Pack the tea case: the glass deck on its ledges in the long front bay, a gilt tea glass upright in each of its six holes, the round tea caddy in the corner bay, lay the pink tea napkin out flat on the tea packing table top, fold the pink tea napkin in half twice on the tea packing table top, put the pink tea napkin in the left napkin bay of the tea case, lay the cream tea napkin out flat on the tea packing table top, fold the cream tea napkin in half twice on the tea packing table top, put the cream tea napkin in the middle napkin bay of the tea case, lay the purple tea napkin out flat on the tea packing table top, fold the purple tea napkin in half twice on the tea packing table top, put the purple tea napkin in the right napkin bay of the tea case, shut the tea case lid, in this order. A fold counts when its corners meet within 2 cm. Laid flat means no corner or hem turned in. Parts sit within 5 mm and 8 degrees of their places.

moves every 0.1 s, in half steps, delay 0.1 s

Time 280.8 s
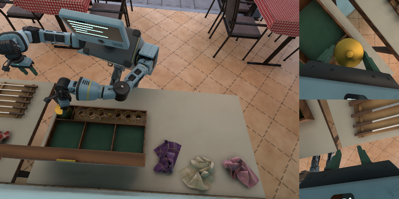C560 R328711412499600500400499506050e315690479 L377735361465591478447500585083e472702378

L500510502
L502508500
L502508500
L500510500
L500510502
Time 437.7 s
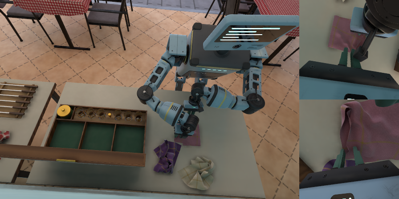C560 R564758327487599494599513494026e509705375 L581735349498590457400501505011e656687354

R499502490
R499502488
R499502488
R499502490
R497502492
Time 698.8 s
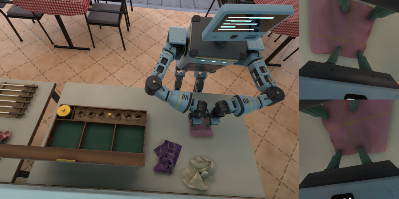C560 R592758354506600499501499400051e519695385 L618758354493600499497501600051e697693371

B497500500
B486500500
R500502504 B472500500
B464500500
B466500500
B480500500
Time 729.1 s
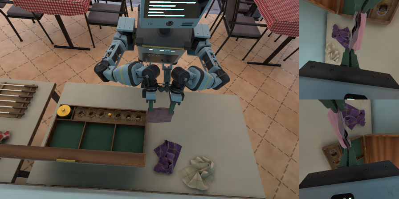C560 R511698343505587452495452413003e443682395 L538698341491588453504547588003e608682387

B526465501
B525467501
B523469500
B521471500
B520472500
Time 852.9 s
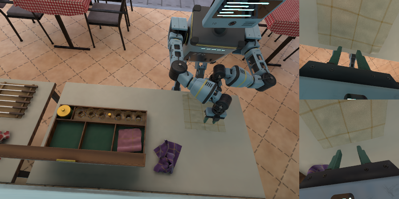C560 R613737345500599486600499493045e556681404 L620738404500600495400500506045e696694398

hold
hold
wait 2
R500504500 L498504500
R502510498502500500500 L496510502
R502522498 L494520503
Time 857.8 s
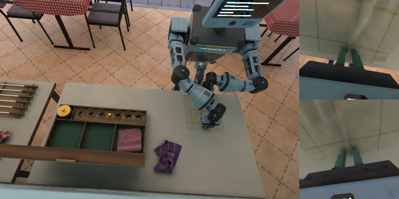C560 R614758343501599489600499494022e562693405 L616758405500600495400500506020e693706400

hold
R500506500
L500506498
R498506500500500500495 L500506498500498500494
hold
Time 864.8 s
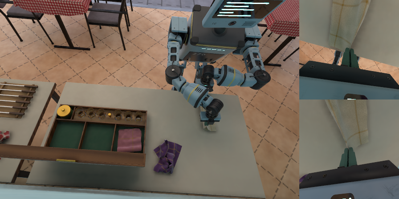C560 R609743343516598492598483494002e551693405 L613743406515599494401515505002e682687397

R474524502 L474524502500502496500
R474524502500500496500 L476526502500500496500e464504505
R474526502499500494500 L474524502500500496500
R470526503499500494500 L472524500500500496500
R470524505502500496500 L472522500500500496500
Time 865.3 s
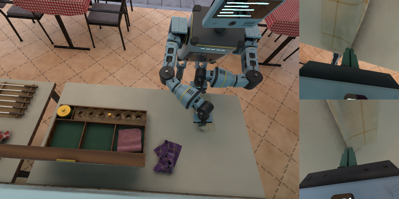C560 R602750344521597492598479494002e542698407 L606750406519598493402520505002e672689398

R470520503500500496500 L472520502500500496500
R474516502500500496500 L474516502500500496500
R474516502500500496500 L476514500498500496500
R482510502 L482510500
R490506501500500498500 L490506501500500498500
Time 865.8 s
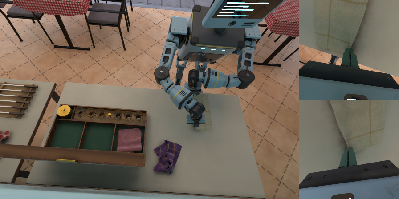C560 R594755345524597492597475494002e534702411 L598755406523597493403524505002e662692401

R498502500
hold
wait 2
R500500500500500500514 L500500500500500500514
R500500500500500500511 L500500500500500500511
hold
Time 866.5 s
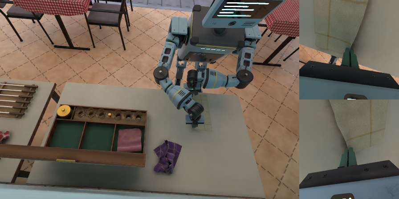C560 R594756345525597492597475494013e534703411 L598755407524597493403524505015e661693401

hold
R500500500500500500512 L500500500500500500512
hold
hold
hold
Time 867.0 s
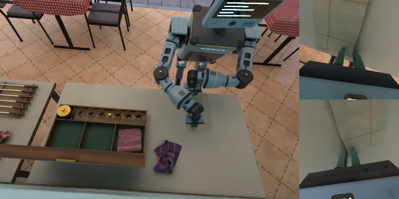C560 R594756345525597492597475494013e534703411 L598755407524597493403524505025e661693401

hold
hold
hold
hold
R500500500500500500513 L500500500500500500513
hold
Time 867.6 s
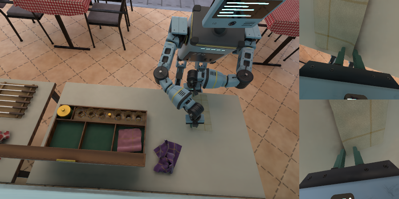C560 R594756345525597492597475494025e534703411 L598755407524597493403524505025e661693401

hold
hold
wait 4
R500498500 L500496500
R500492502 L498492500
R500482502 L498482500
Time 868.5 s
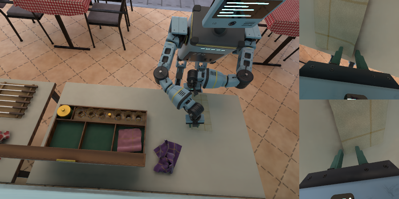C560 R594755345525597492597475494038e534702411 L598754407524597493403524505038e661692401

R500472500 L498472500
R500462500e498476496 L500464498
R500454500e497470494 L502456498
R500452500 L502454500e500466498
R500458500 L500460502e502454498
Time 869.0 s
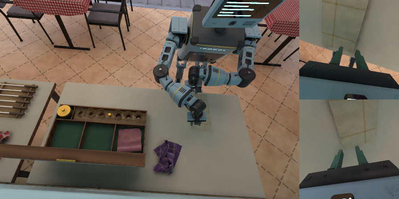C560 R594744345525597492597475494038e533697410 L598744406524597493403524505038e661686401

R500466498 L498468502e498458500
R500480500 L500480500e500480500
R500488500 L500488498e502494500
Le502498500
hold
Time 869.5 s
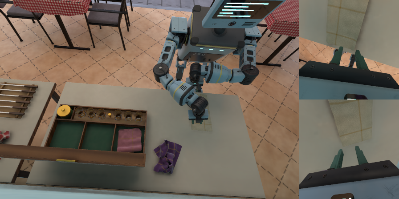C560 R594739345525597491597475494038e533694409 L598739406523597493403524505038e661680401

hold
hold
R500500500500502500500 L506500497500504500500
R498500500502506502500 L513498493502508502500
R498500498504514504500 L525498486503512506500
R498500498504520504500 L536500479503518508500
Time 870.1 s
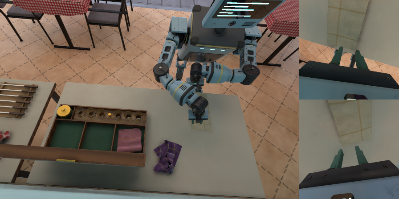C560 R593739345524597492597476491038e534694409 L600738405522597493403523509038e665680400

R496500498504524506500 L544498472503524508500
R494500499504526506500 L548496470505528508500
R494500497506526505500 L551496468505528508500
R494500497506526505500 L551498466505528510500e578494495
R496498498507528507500 L551498468505528510500e574498498
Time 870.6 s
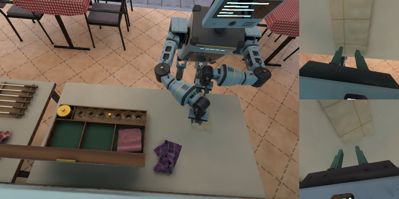C560 R592739344517598492592481467038e536692408 L612738397512599492407514533038e685680397

R496500498507528507500 L552498470503528508500e572504502
R494502499506528505500 L552498470505528508500e575506506
R494496499504526506500 L549494468505528510500
R492504501507526507500 L541500468505528508500
R494498499506528505500 L531500465503528506500
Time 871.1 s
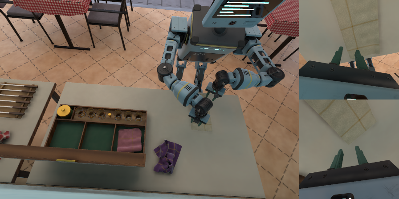C560 R590739344509599494582489443038e539691407 L626737389501600494418505558038e704682399

R496500498506528503500 L517502462500528504500
R498502498504528502500 L505504459500530502500
R500504500502528502500 L498504458500530500500
R500506500502528500500 L498506456500532500500
R502506500504528498500 L498506458500530502500
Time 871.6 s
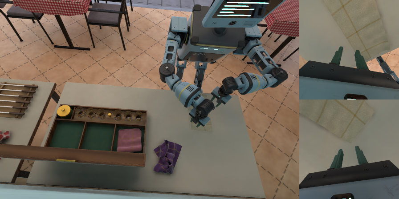C560 R589739344505600497563494423038e542691407 L629738378497600495438502578038e706683399

R502506500504528498500 L496506458500530502500
R504506500502528500500 L494506458500532502500
R502506500502528500500 L495506460500530500500
R502504500502528498500e500498498 L499506460500530500500
R502504500502530498500 L498506458500532502500e486498497
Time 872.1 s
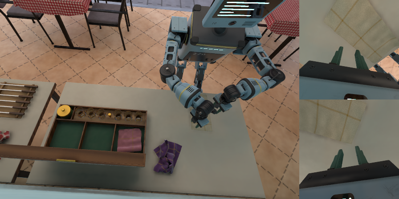C560 R590741344506600498543496410038e543692407 L628739368495600497460501592038e703685399

R502504500502528500500 L498506458500530502500
R504506500502528500500 L497504460498530502500
R502506500504528498500 L497506460500530502500
R502506500504528498500 L498504458500530500500
R502508502502528500500 L495510460500528500500
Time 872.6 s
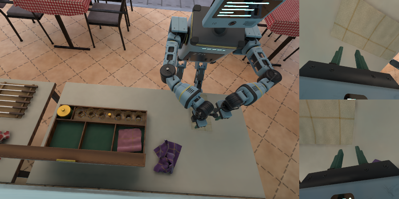C560 R591742344507600499514498401038e543693407 L628741355493600500492499600038e696686397

R504510502502528500500 L491518461500522502500
R506520499504522498500 L485530463502512502500
R508532497504514498500 L479538466504504500500
R508540499504506500500 L480538472
R508540501504500500500 L482534475502500500500
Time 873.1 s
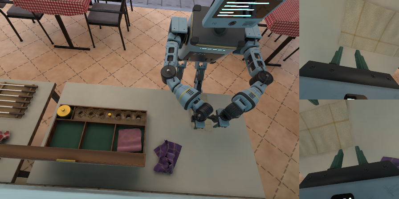C560 R592748344507600500494501400038e546697407 L624748345493600504506497600038e682691397

R506530501504500500500 L488524481502500500500
R502518500 L493514489
L497506494
hold
hold
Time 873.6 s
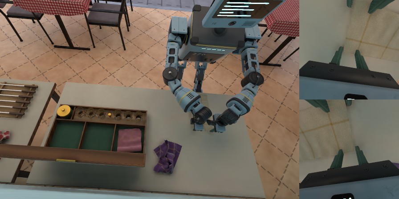C560 R593754344507600503494503400038e548699407 L622753342493600505506495600038e675692398

R500500500
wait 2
L500502498
R502502498
R502506498 L500506498
R502508500 L502510498
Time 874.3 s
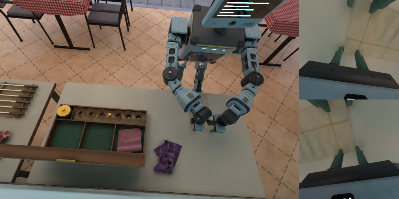C560 R594754344508600503494503400038e548699407 L622753341493600505505496600038e675693398

R502510498 L502512500
R502510498 L502510500
L502508498
R500504500
L500502500
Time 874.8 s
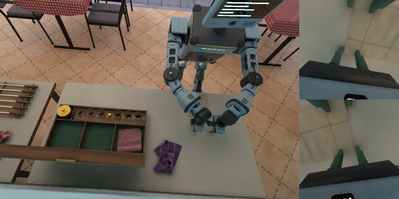C560 R594756344508600503494503400038e549700407 L622756341493600505505496600038e675694398

hold
hold
hold
R500504500 L500504500
R500510500 L500508500
R500514500 L498512500
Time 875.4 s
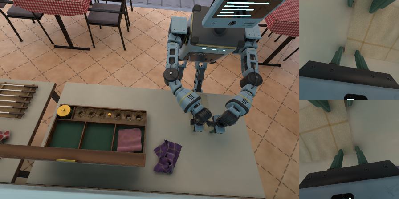C560 R594758344507600503494503400038e549701407 L622757341493600505505496600038e675695399

R500516500 L498514500
R500514500 L500512502
L500512500
R500510500 L500510500
R500508500 L500508500
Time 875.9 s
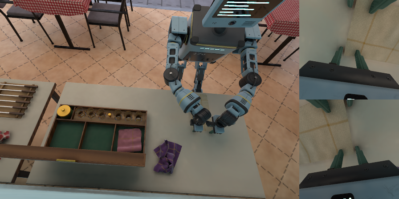C560 R594759344507600502494502400038e550701407 L622758341493600504505496600038e674695399

hold
L500506500
R500506500502500500495 L500506500502500500495
hold
hold
hold
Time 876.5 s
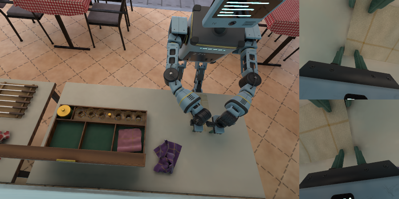C560 R594759344507600502494502400033e550701407 L622758341493600505505496600033e674695399

R500506502502500500493 L500506502500500500493
hold
hold
hold
R500506500502500500496 L500506500502500500496
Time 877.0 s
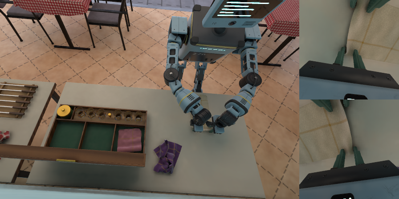C560 R594759344507600502493503400026e550701407 L622758341493600504505496600026e674695399

hold
hold
hold
R500506500500498500495 L500504498500500500495
hold
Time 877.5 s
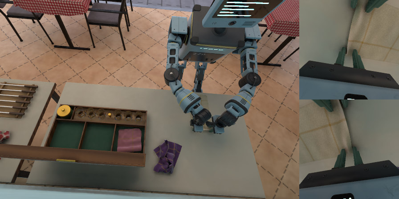C560 R594759344507600503494503400018e550701407 L622758341493600505505495600018e673695399

R500506500 L502506500
hold
R500508500500500500495 L502506500500500500494
hold
R500506500
